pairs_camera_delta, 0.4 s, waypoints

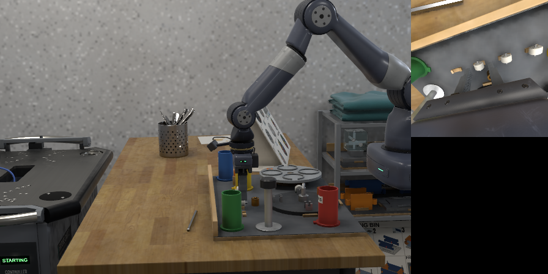R 105 160 1709, 3 98 19, -1 -19 98, 39. Base. Camera 534, -3 -98 -19

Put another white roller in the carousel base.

position x=+1 y=+17 z=+3 rotation rx=+0.0 ry=-0.4 rz=-0.1
